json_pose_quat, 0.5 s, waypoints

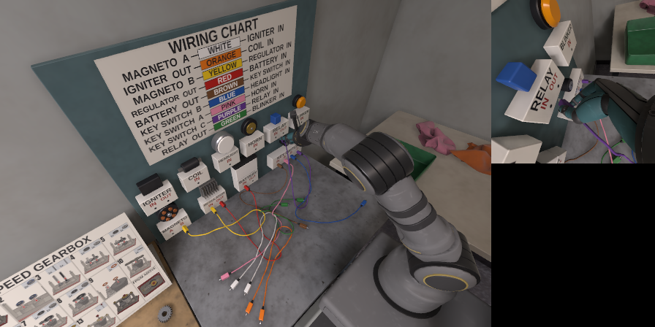R 615 -120 237, 78 32 -54, 1 -87 -50, 0, tips 24 33 103, 13 50 105, 6 38 53. Base. Camera 125 401 800, 60 -40 -69, -62 -78 -8
{"arm": {"position": [0.615, -0.120, 0.237], "rotation": [0.235, -0.870, 0.107, -0.420], "gripper": 0.000, "thumb": [0.024, 0.033, 0.103], "index": [0.013, 0.050, 0.105], "middle": [0.006, 0.038, 0.053]}, "base": [0.000, 0.000, 0.000]}

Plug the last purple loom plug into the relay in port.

{"arm": {"position": [0.612, -0.119, 0.237], "rotation": [0.234, -0.871, 0.112, -0.418], "thumb": [0.016, 0.053, 0.094], "index": [0.018, 0.025, 0.092]}}
